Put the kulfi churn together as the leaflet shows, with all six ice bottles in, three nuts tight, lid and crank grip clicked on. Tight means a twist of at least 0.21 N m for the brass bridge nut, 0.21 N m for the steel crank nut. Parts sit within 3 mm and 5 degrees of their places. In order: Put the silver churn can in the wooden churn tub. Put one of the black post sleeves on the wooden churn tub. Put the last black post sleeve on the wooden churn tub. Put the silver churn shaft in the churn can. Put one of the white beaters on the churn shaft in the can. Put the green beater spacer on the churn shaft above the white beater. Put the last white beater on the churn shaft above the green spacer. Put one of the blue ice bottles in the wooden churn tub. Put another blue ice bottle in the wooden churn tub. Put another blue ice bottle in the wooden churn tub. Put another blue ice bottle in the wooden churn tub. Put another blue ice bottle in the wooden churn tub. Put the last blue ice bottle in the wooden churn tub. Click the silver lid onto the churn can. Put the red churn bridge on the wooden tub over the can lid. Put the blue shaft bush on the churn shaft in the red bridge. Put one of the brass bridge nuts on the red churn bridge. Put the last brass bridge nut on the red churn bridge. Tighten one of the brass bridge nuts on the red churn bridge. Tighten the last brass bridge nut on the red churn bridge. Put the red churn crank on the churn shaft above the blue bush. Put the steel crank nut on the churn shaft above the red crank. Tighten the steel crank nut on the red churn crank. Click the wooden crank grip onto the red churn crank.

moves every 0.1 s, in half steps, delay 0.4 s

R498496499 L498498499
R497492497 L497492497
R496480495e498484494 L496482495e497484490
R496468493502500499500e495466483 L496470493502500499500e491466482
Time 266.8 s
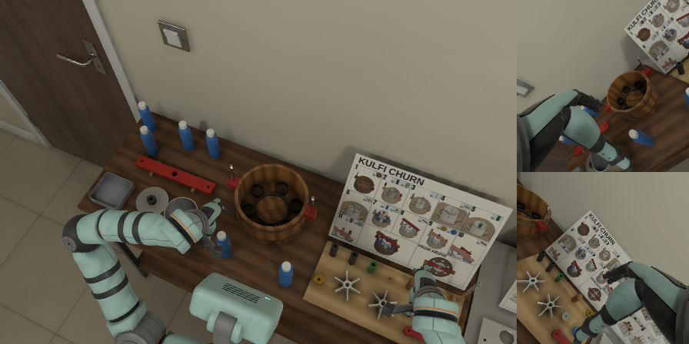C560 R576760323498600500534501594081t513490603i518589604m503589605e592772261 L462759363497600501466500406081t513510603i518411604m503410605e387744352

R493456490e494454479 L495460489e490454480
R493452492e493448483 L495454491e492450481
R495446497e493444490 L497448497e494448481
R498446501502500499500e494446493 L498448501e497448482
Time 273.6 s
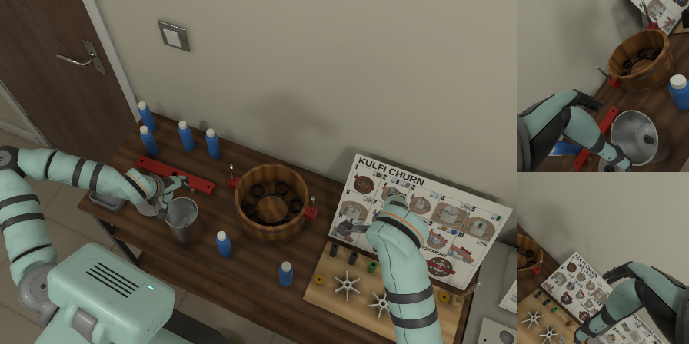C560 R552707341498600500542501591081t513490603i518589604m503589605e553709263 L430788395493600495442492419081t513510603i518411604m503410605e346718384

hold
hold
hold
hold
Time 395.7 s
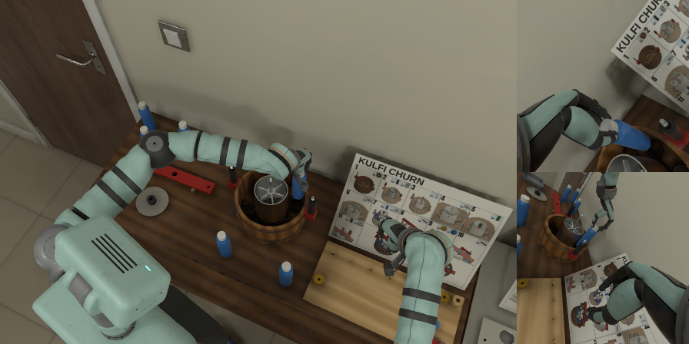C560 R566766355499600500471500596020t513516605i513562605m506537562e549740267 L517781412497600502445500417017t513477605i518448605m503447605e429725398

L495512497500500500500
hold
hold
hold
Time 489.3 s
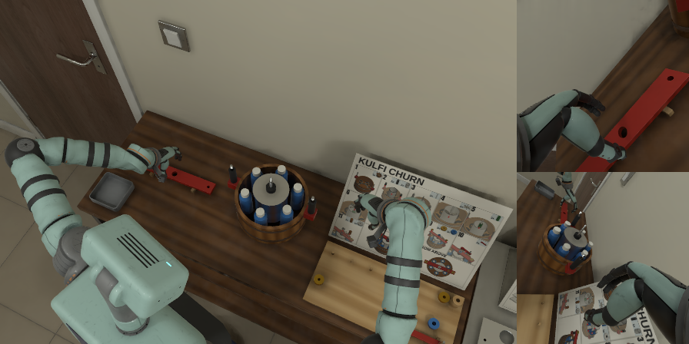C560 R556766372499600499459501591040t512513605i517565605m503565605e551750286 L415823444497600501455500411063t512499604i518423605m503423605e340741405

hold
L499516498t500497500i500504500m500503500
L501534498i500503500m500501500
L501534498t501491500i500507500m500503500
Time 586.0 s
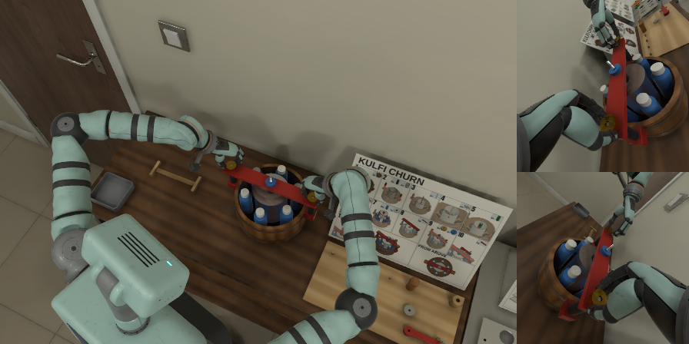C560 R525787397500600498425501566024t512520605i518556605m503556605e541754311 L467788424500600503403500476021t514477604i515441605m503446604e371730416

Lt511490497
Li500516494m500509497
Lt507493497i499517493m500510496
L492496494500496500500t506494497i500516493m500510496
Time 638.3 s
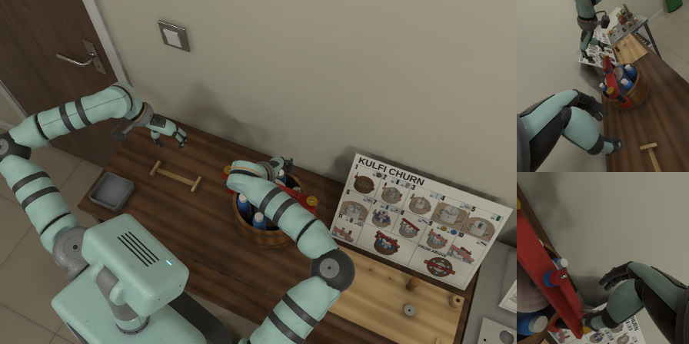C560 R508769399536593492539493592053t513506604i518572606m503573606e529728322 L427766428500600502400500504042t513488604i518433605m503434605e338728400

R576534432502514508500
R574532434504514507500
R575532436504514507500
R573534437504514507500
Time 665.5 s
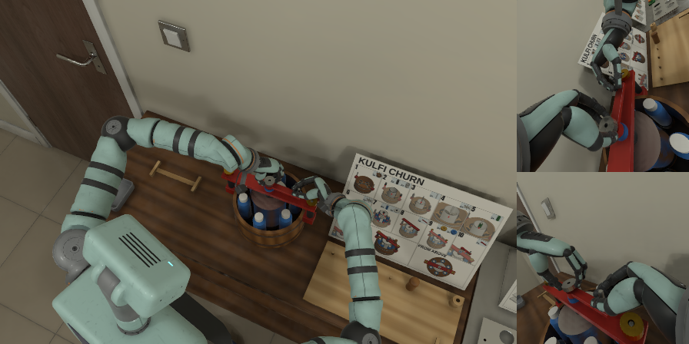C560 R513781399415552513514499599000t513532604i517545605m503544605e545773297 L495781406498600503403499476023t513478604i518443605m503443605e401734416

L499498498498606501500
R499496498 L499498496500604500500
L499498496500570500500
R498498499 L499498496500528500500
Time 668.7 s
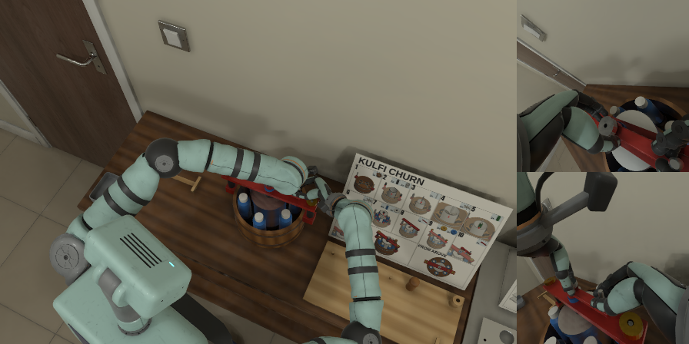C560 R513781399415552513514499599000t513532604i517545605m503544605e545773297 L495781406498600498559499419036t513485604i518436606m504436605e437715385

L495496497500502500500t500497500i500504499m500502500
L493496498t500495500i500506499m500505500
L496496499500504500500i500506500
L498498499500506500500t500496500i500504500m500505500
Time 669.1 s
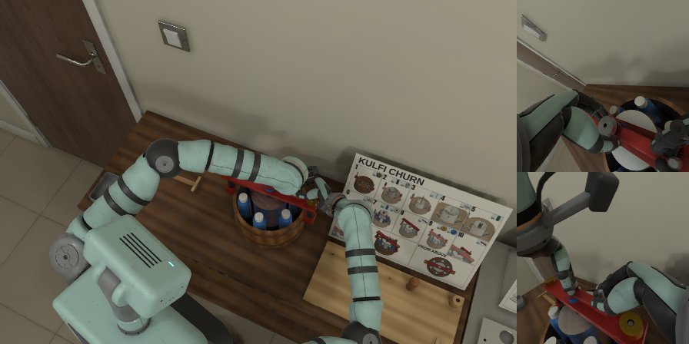C560 R513781399415552513514499599000t513532604i517545605m503544605e545773297 L495781406498600498559499419036t513485604i518436606m504436605e437716385

L496498499500512500500t500496500i500499500m500504500
L496496499500524500500
L496498499500558500500t500489497i500509498m500503499
L496498501500590500500t501478493i499517496m500506498
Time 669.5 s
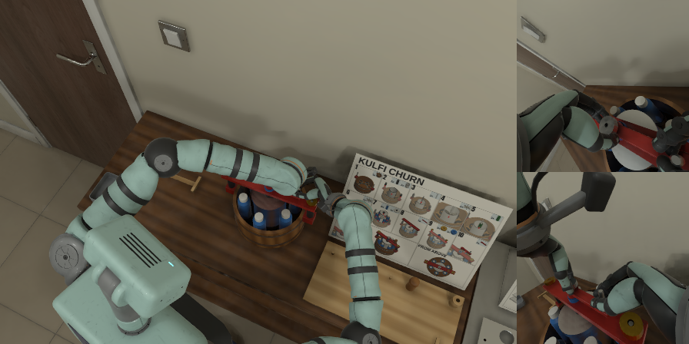C560 R513781399415552513514499599000t513532604i517545605m503544605e545773297 L495781406498600498556500417027t513480604i518441606m504441605e436715386

L496498501498604499500t503470488i499523493m500510496
L496498501498606499500t502472489i499520493
L496498501499608498500t502473489i500520493m501510496
L496498499500608500500t502476491i500518494m501508497
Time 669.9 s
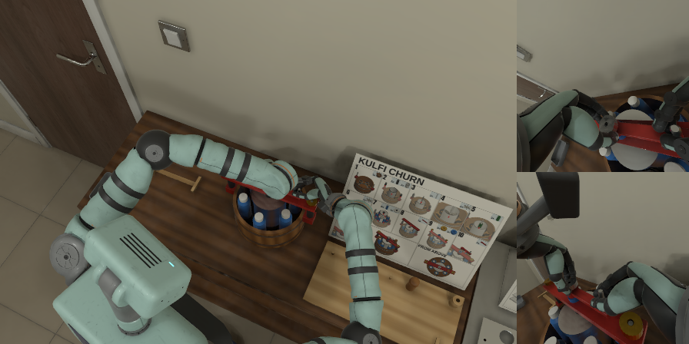C560 R513781399415552513514499599000t513532604i517545605m503544605e545773297 L495781406497600499527500404024t513478604i518441605m503443605e432714390

L496498499500606500500t501479493i499516496m501507498
L498498499498608499500t501482494i498514496m500506498
L498498499498608499500t501484495i499512497
L498498501498606499500t500487496i500511497m500505498
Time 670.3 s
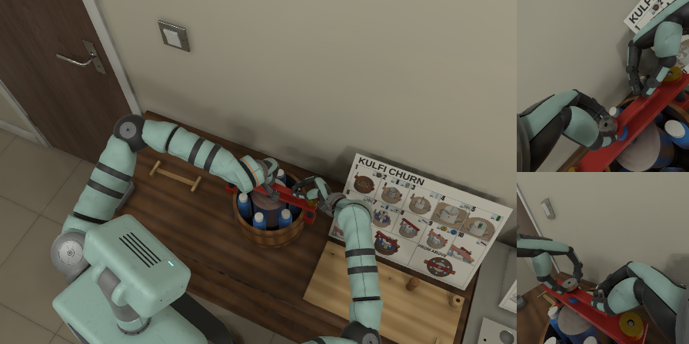C560 R513781399415552513514499599000t513532604i517545605m503544605e545773297 L495781407497600501448499415022t513477604i518442605m503444605e414722407

L498498501498606501500t500489497i500510498
L500500500498608501500t500490498i499509498m501504499
L500500500498608499500
L499498498498608499500t500488497i499510498
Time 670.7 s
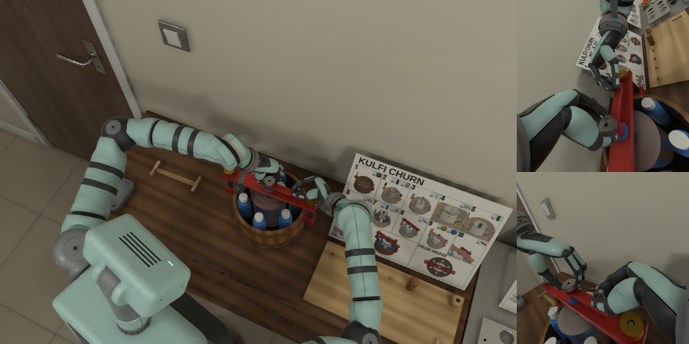C560 R513781399415552513514499599000t513532604i517545605m503544605e545773297 L495781406498600503402499480022t513478604i518442606m503443605e400735416

L499498496498608501500
L499498496500600500500
L499498496500562500500t500489497e569506465
L499498496501522502500t500490497i500509497
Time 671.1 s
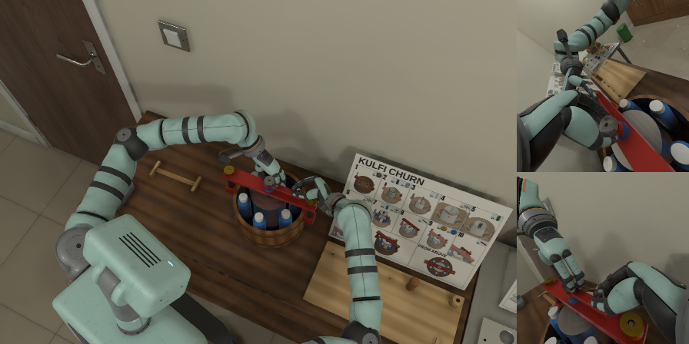C560 R513781399415552513514499599000t513532604i517545605m503544605e545773297 L496781406501600503418499558023t513478604i517442606m503443605e405747417

Li500508498m500503499
Lt500491498i500506498
L498498499500496500500t500493499i500504499m500501499
L498498499500486500500t500498500i500502500m500501500
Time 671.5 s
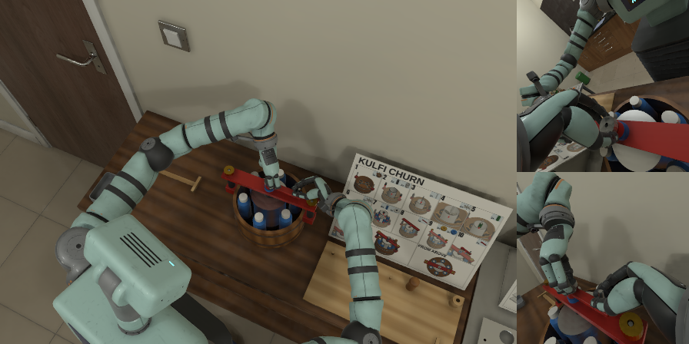C560 R513781399415552513514499599000t513532604i517545605m503544605e545773297 L496781406503600501465500594023t513479604i518442606m503444605e421750410

L498498499500470500500t500501500i499500500m500499500
L498496501501438502500t500501500i500499500m500499500
L496496501500406500500t500502500i500498500m500498500
L496496499499394498500t501502500i500498500m500497500
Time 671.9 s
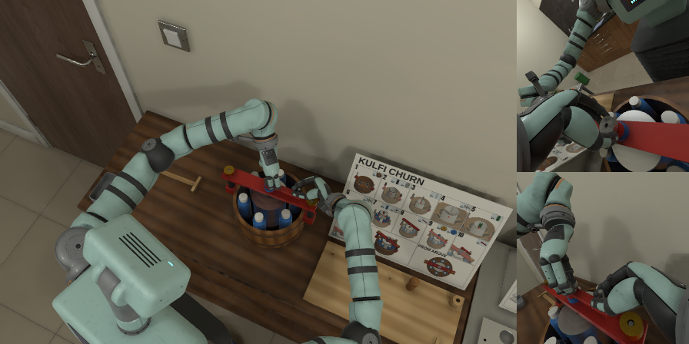C560 R513781399415552513514499599000t513532604i517545605m503544605e545773297 L496781406503600501462500593024t513480604i518442605m503443605e422750410

L495496497499394498500t500504500i500495500m500494500
L498496499499392498500
L499496498499392498500t500502500i500497500
L499496496499392498500
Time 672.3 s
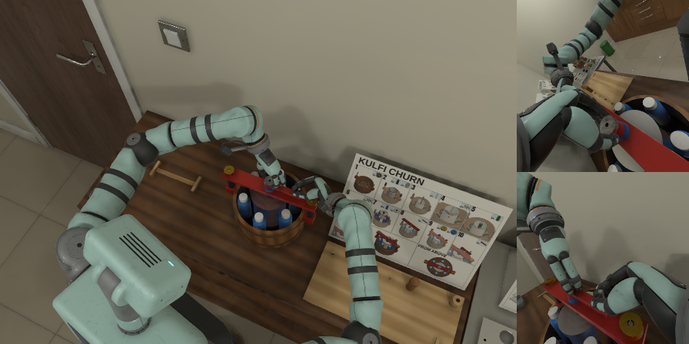C560 R513781399415552513514499599000t513532604i517545605m503544605e545773297 L496781406500600503420498559028t512482605i518440606m503442605e410751415

L499498496500392500500
L499496498502392499500i500501500
L499496498502392499500
L498496499502392501500
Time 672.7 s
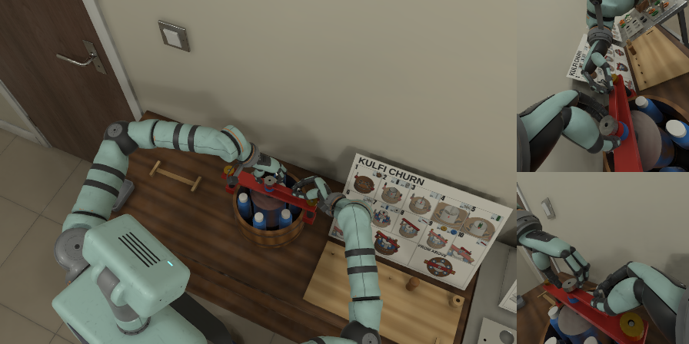C560 R513781399415552513514499599000t513532604i517545605m503544605e545773297 L495781407498600502402499482036t513485605i518436606m503436605e400742417

L498494499502392501500
L499494498502392501500
L498496499502392501500
L498496499501392504500
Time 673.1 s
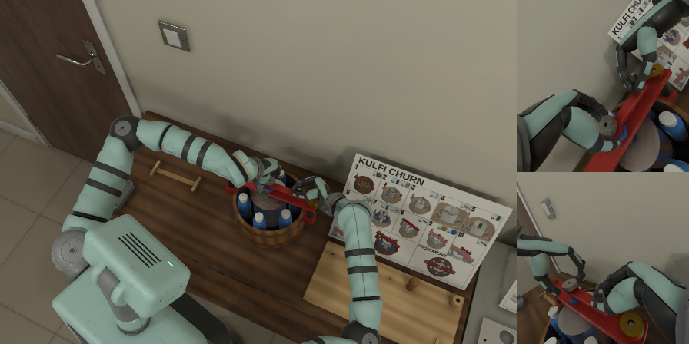C560 R513781399415552513514499599000t513532604i517545605m503544605e545773297 L495781406498600499455498411036t513485605i518437606m503436605e413725409

L498496499501400504500e579484408
L499494498502438501500
hold
L496496499500498500500
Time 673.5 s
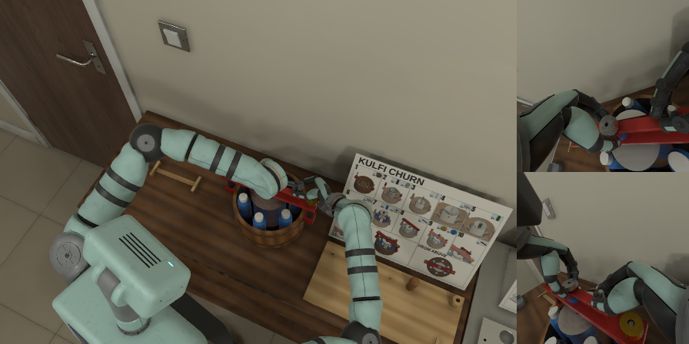C560 R513781399415552513514499599000t513532604i517545605m503544605e545773297 L495781406498600498526499403036t513485605i518437606m503436605e426717397

hold
Lt500497500i500504500m500503500
Lt500495500i500506500m500505500
L498496499500502500500t500495500i500507500m500505500
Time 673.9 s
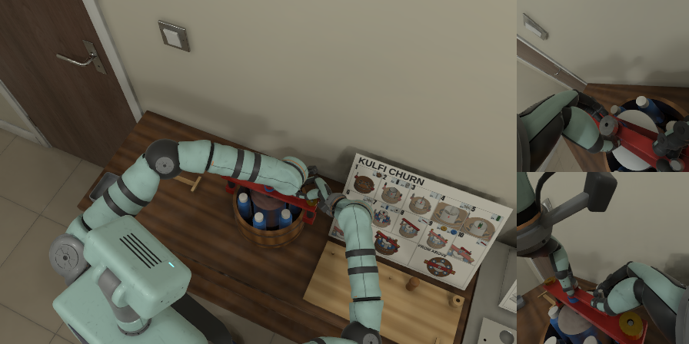C560 R513781399415552513514499599000t513532604i517545605m503544605e545773297 L495781406498600498560500420036t513485605i518437606m503436605e437715384

L498496499500504500500t500495500m500505500
L498496499500506500500t500498500i500503499m500502500
L496498499500512500500t501489497i500510497m500503499
L496498499500524500500t502478493i499517494m500506497
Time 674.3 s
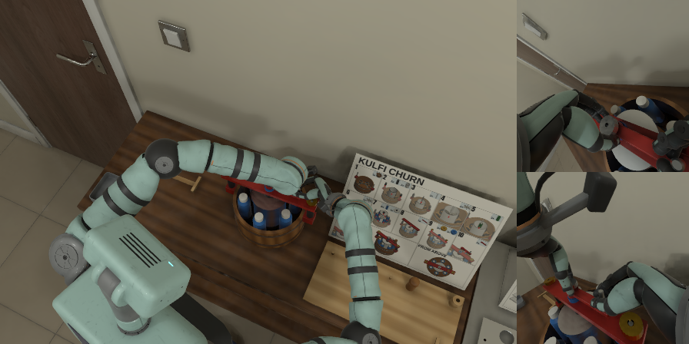C560 R513781399415552513514499599000t513532604i517545605m503544605e545773297 L495781406498600498560500420029t513482605i518441606m503440605e437715384

L496496501500558500500t502475491i499519494m500507497
L496498501500592500500t502477492
L496498501499606498500t501480494i499518495m501505499
L496498501499608498500t502479493i499519494
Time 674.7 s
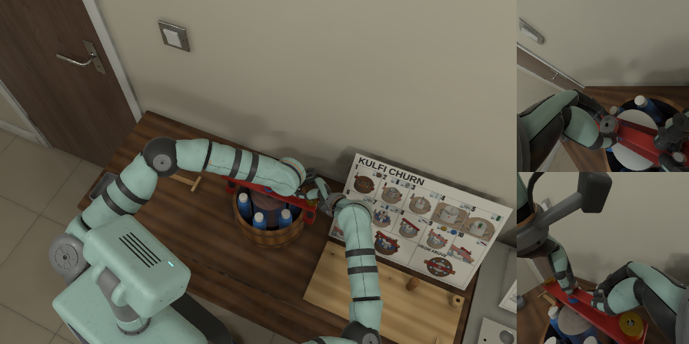C560 R513781399415552513514499599000t513532604i517545605m503544605e545773297 L495781406498600498553500415024t513479604i518442606m503443605e436714385

L498498499498608499500t501481494i499517495
L498498499498608501500t501484495i500514496m500503499
L499498498499608498500t501487496i500513496
L499498498499608498500t501489497i500511497m500502499
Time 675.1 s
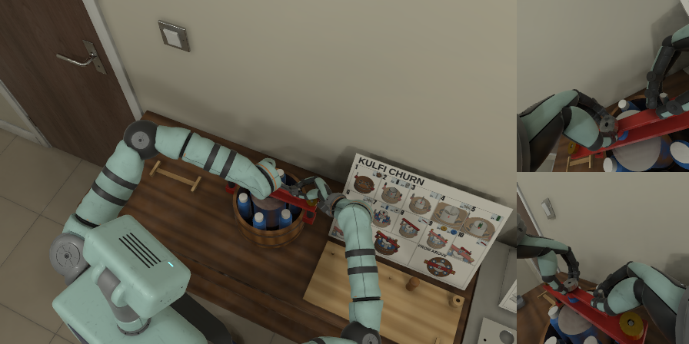C560 R513781399415552513514499599000t513532604i517545605m503544605e545773297 L495781407497600500488500401022t513478604i518442606m503444604e423715398

L498498499498610501500t502489498m500501500
L499498498498610501500
L499498498498608499500t502487497i499511497m500502500
L498500499498608499500
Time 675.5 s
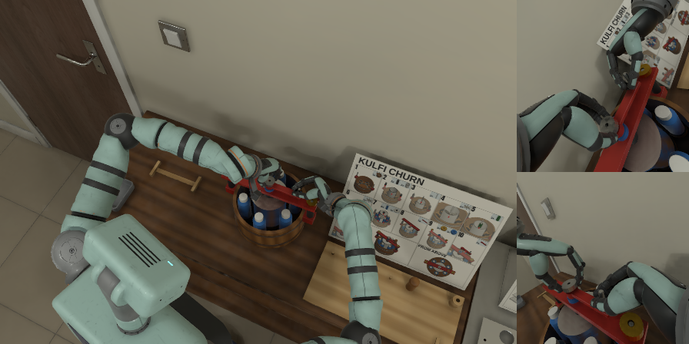C560 R513781399415552513514499599000t513532604i517545605m503544605e545773297 L495781407497600502419499442023t512479604i518443606m503444605e406727412

L498500499498608499500t501488497
L498498499498608501500i499511497
L498498499500610500500t501489497
L499498496500602500500
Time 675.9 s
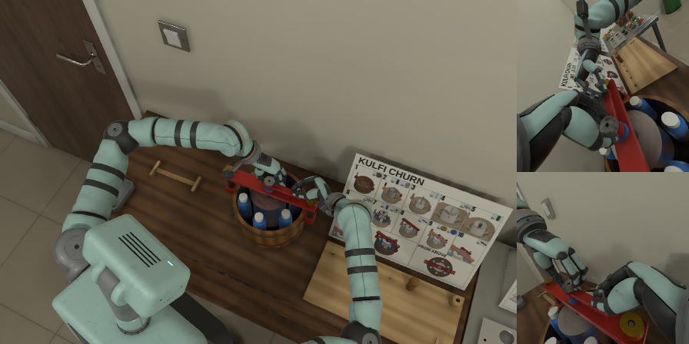C560 R513781399415552513514499599000t513532604i517545605m503544605e545773297 L496781406499600503402499521023t513479604i518442606m503444605e400741417

L499498496500562500500m501502499e567506466
R498496499 L497498497502522499500i500512497
R496496499
Lt501485496i500512497m500502499
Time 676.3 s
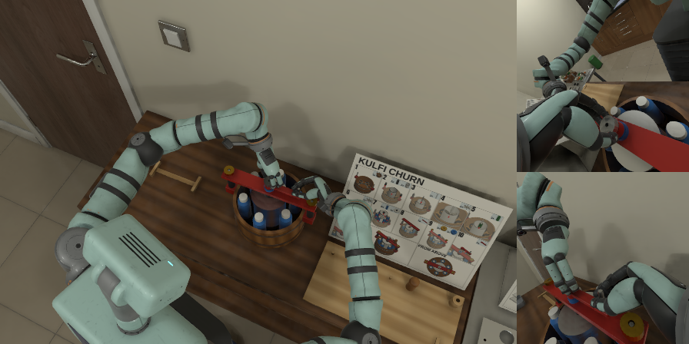C560 R513781399415552513514499599000t513532604i517545605m503544605e545773297 L496781406502600501449500586023t513479604i517442606m503444605e414749413

Lt501489497i499510497m500501499
L498498499501494502500t501493499i500506499m500501500
L498496499501482502500t501499500i500501500m500501500e492516502
L496496499500460500500t501501500i500499500m500499500
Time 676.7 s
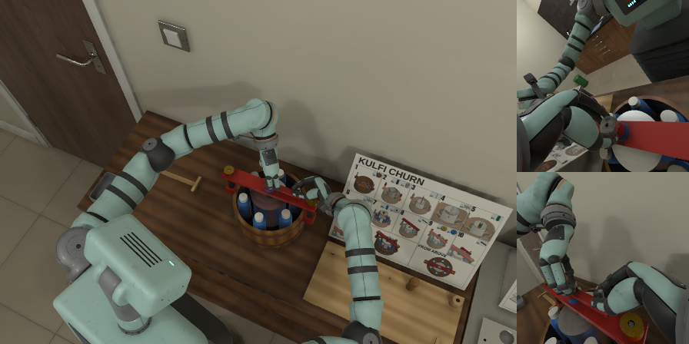C560 R513781399415552513514499599000t513532604i517545605m503544605e545773297 L496781406503600501467500594023t513479604i518443606m504444605e422750410

L496498499500426500500t501501500i500498500m500499500
L496498499502402499500t501502500i500498500m500498500
L496498501502392499500t500502500i500497500m500497500
L498498501499390498500t500504500i500495500m500494500
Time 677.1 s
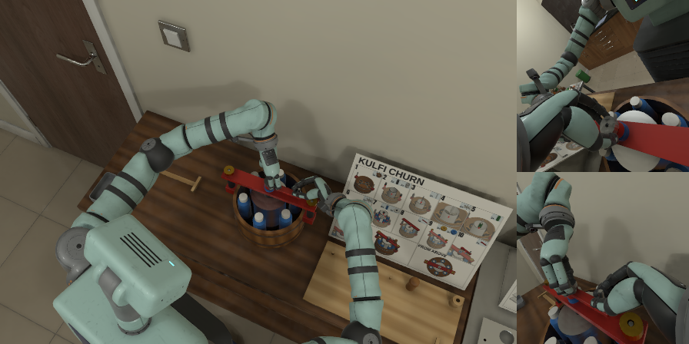C560 R513781399415552513514499599000t513532604i517545605m503544605e545773297 L496781406501600502452499588025t512481604i518442606m503443605e418752411

L499496498499392498500t500503500i500496500m500494500
R499500498i501501500m500502500 L499496496499392498500i500498499m500497500
L499496496501392498500e506448492
L499494498501390498500
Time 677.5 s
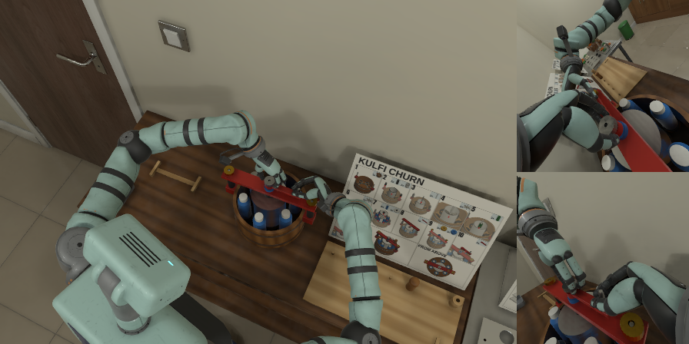C560 R513781399415552513514499599000t513532604i517545605m503544605e545773297 L496781407499600503407497537030t512482604i518439606m503440605e406751417

Rt499500500i500501500 L499494498500390500500
Rm500502500 L499496498500390500500
Rm500502501 L499498498500520500500
Rm500502501
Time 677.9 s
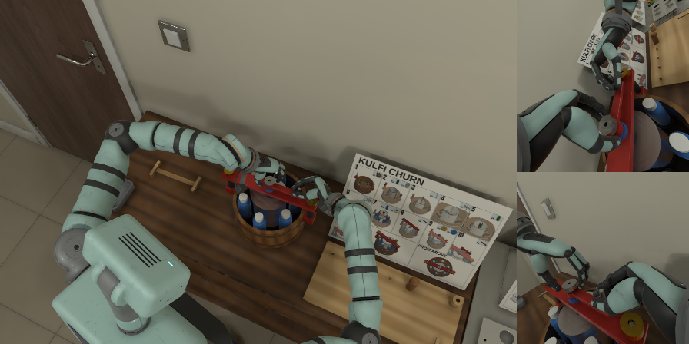C560 R513781399415552513514499599001t513532604i518546605m503545605e545773297 L495781407498600502410499457036t512485604i518436605m503436605e401740417

Rm500501501
hold
hold
hold
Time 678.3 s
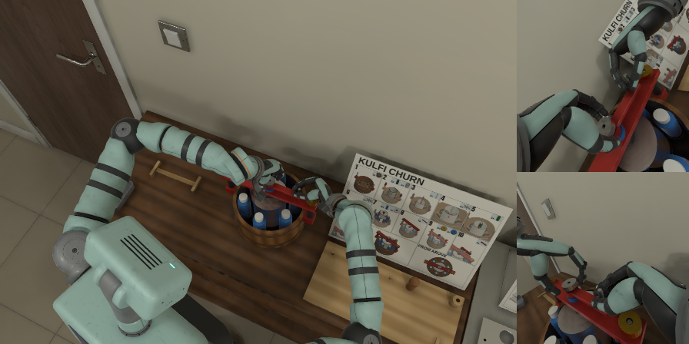C560 R514781399415551513514499599002t513532604i518546605m504547605e545773297 L496781406497600500424498435036t512485604i518436605m503436605e407733414

Rm500502501
R496498499
hold
Rm499502501
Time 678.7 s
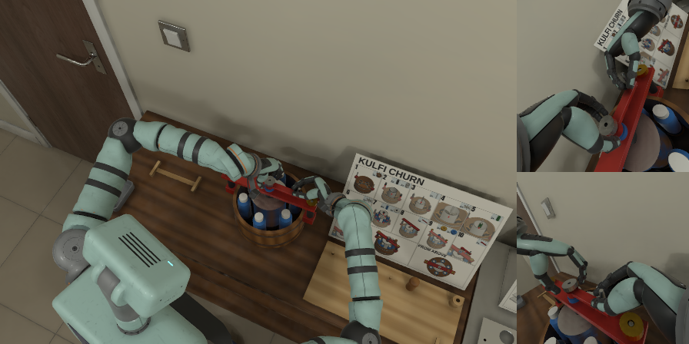C560 R513781399415552513514499599002t512532604i518546605m504546605e545773297 L495781406497600500422498437036t512485604i518436605m503436605e405735415

R498496499 L498496499502500499500t500494500i500504500m500505500
L498496501504500499500
R498498499 L496496501504502499500i500504500m500505500
L496496501502504499500t500496500i500504500m500505500
L498498501500508500500t500501500
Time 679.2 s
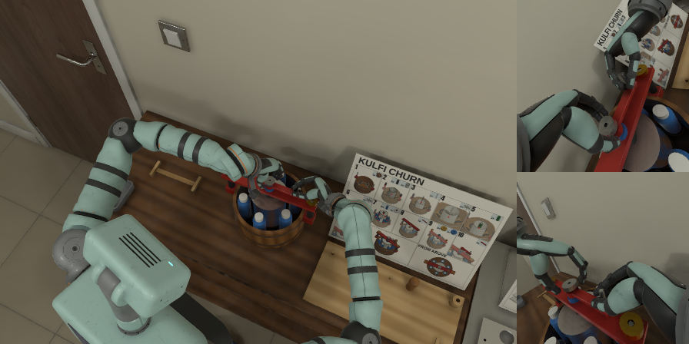C560 R513781399415552513514499599002t512532604i518546605m504547605e545773297 L495781407497600500422498437036t512485604i518436605m503436605e405735415

Rm500501500 L498498499500514500500t501490498i499505499m500502499
L498498499500534500500t502479493i499511497m500505498
L498498499500564500500t502472489i499516495m500507497
R498496499 L498498501500586500500
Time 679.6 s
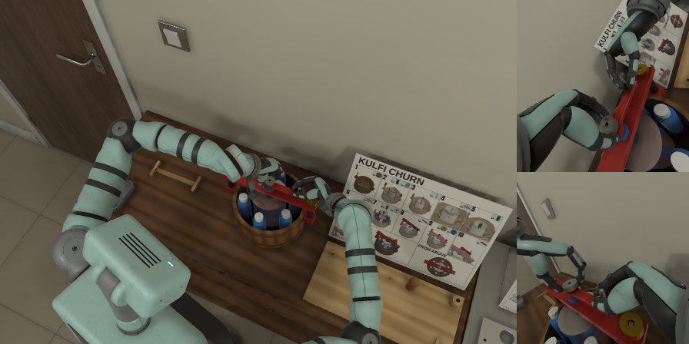C560 R513781399415552513514499599002t512532604i518546605m503547606e545773297 L495781407498600503421500438026t513480605i518440605m503442605e405735415

Rm500500501 L498496499499594498500t502473490i499518494m501509497
R498498499 L499496498498596499500t502475491i499518495
L499498498500596500500t501478492i500516495m501508497
L499498498500594500500t501480493i500514496
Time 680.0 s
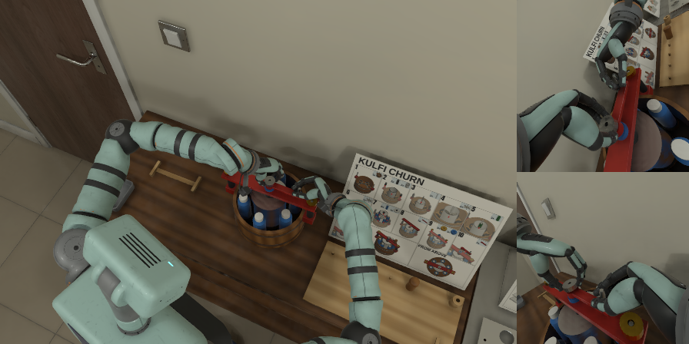C560 R513781399415552513514499599002t512532604i518546605m503547605e545773297 L495781407498600503404499471022t513477604i518441605m503443605e400742417

L499498498500594500500t500482494i500512497m501506498
L499498498500594500500t500484495i499511497
L498498499500594500500t500485495m500505498
L498496499500576500500t500486496i499510497
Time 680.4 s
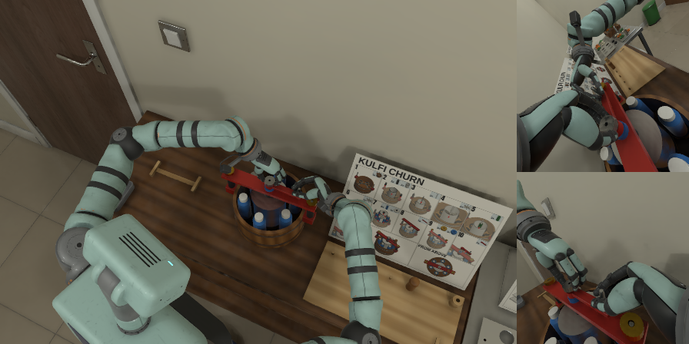C560 R513781399415552513514499599002t512532604i518546605m503546605e545773297 L496781407501600503406500534022t513477604i518441605m503444605e403750417

Rm500501500 L498498499500540500500
L497498497502512501500t501484495i499511497
L495496497
Lt501481494i499513497m501507498
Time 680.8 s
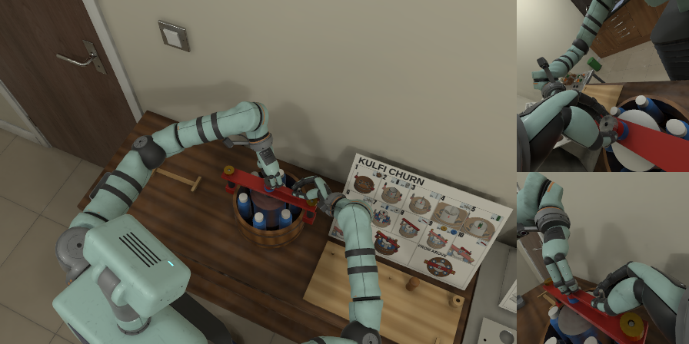C560 R513781399415552513514499599002t512532604i518546605m503546606e545773297 L496781406503600501452501587023t513477604i518441605m504443605e417752412

Lt501479494
L498496499500498500500t501483495i500511497m501506498
Rm500501500 L498496499500488500500t500494499i500504499m500502499
L498498499500472500500t500501500i500499500m499500500
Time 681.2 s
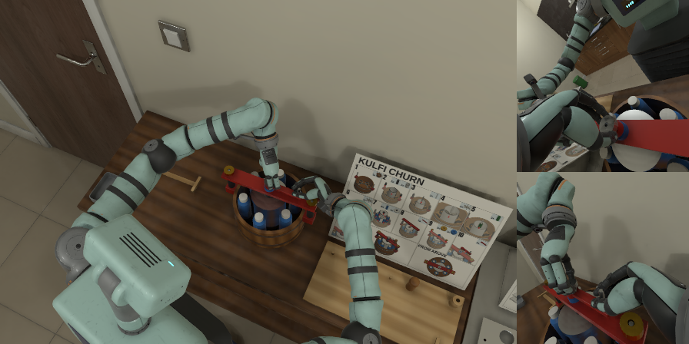C560 R513781399415552513514499599002t512532604i518546605m503546605e545773297 L496781406503600501468501595023t513478604i518441605m503443605e423751409

L496498499501442502500t500501500m499499500
L496498499501412502500t500501500i499498500m500498500e430518533
L496498499499400498500t501502500i500498500m500497500
R498498499m500501501 L498496499501398498500t501504500i500496500m500496500
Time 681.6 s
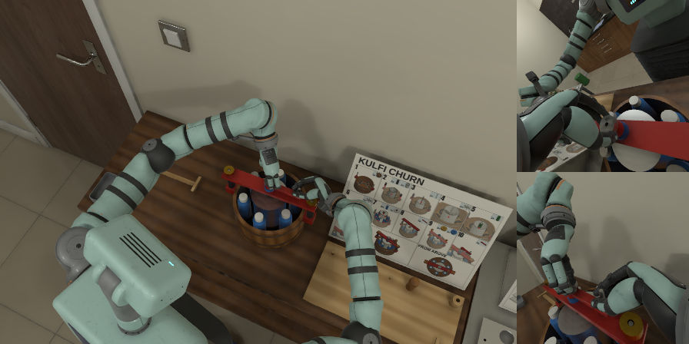C560 R513781399415552513514499599002t512532604i518546605m503547605e545773297 L496781406503600501461500592024t512478604i518441605m503443605e422751410

L498496499499398498500
L498496499499396498500t500503500i500498500m500497500
L499498496499396498500t500502500i500501500
L499498496499398498500i500501500m501499500
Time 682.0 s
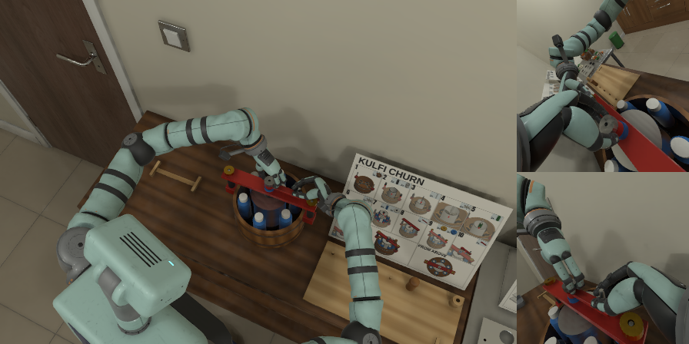C560 R513781399415552513514499599002t512532604i518546605m504547605e545773297 L496781407500600503413499549029t513481605i518438605m503440605e408753416

L499496498500398500500t500501500
Rm500500501 L500496500502398499500
L500496500502396499500
L499496498501396502500
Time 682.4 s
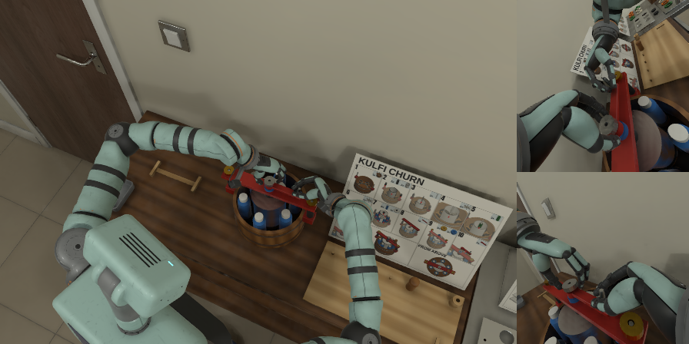C560 R513781399415552513514499599002t512532604i518546605m504547605e545773297 L495782407499600502404499473035t513484604i518436605m503437605e400743418

Rm500501500 L499496498501398502500
L498494499502396501500
L498494499503396503500
L497494497501402504500
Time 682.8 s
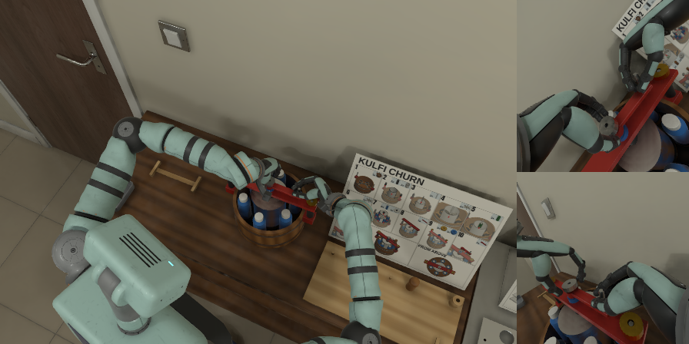C560 R513781399415552513514499599002t512532604i518546605m504546606e545773297 L495782407498600500451499413035t513484604i518437605m504437605e410730412

L499494496501438502500
L499494498502478499500
L496498499500496500500
hold
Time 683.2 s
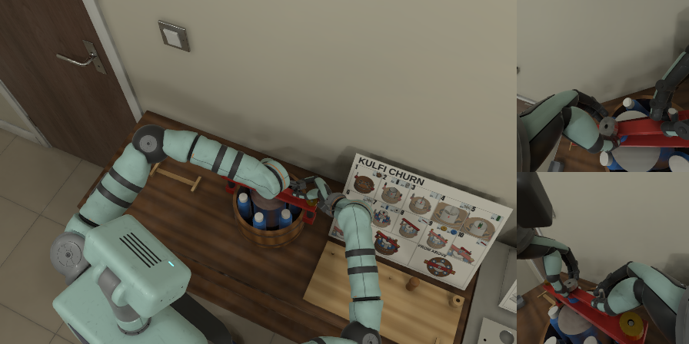C560 R513781399415552513514499599002t512532604i518546605m504547605e545773297 L495782407497600499527500404035t513485604i518437605m504437605e427719397

Rm499501500 Lt500498500i500502500m500502500
Lt500495500i500505500m500505500
L497496497500502500500
L495496497500504500500t500495500i500505500m500505500
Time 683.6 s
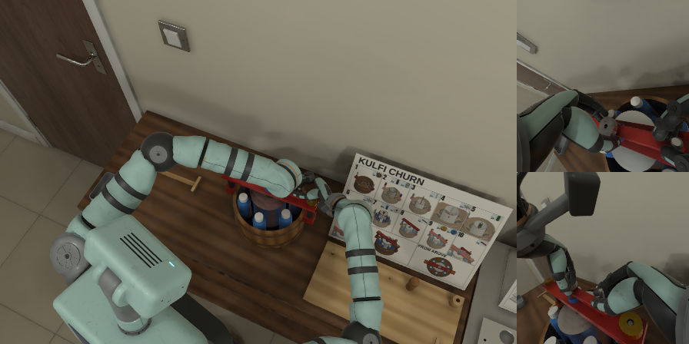C560 R513781399415552513514499599002t512532604i518546605m504547605e545773297 L495781407497600499545500411035t513485604i518437605m504437605e433717391

L496496499500506500500t500496500i500504500m500504500
L498498499500512500500t500490498i499507499m500503499
L498498499500522500500t502479494i499513496m500505498
Rm500501501 L496498499500554500500t502476491i499516494m500507497
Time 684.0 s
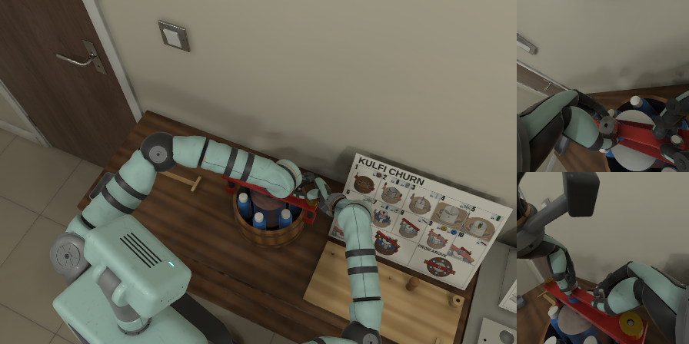C560 R513781399415552513514499599002t512532604i518546605m503547605e545773297 L495781406497600499543500410026t513480605i518441605m504442605e433717391

L496500501498590501500t501479492i500515495m500506497
L496498501498606501500t501478492i500517495m500508497
L496498499499610498500t501479493
L496498499499612498500i499516495m501508498
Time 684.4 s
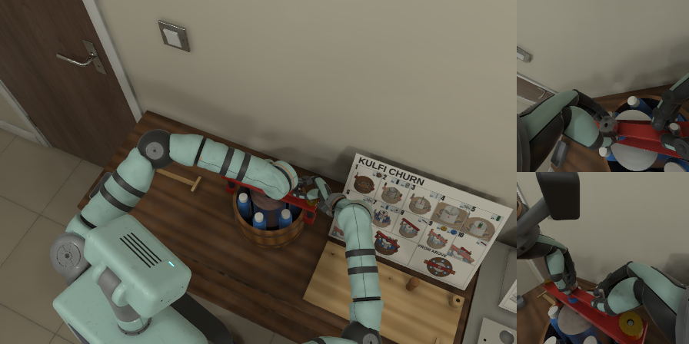C560 R513781399415552513514499599002t512532604i518546605m503547605e545773297 L495781406497600499529500404023t514478604i517442605m503443605e431717393

Rm500501501 L496496499498612499500t501481494i499514496m501507498
L496496499498610499500t500483495i499513497m501506499
L498498499499610498500t500485496i499511497
L498498501499612498500t500486496m500505498
